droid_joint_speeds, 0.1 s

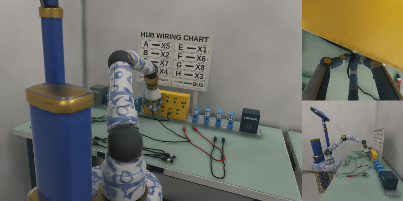R joints -49 49 -40 71 32 51 89, 646 267 63, 32 6 -95, 15 -99 -1, 6, tips 0 -14 147, 5 9 144, -5 7 143. Torso joints 472. Base. Camera -481 -430 545, 80 51 -31, 55 -83 6

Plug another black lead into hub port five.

[-0.06, -0.05, -0.01, 0.11, -0.01, -0.05, 0.00, 0.88, 0.000, 0.000, 0.000, 0.000, 0.000, 0.000, 0.000, 0.000, 0.000, 0.000, 0.000, 0.000, 0.00]
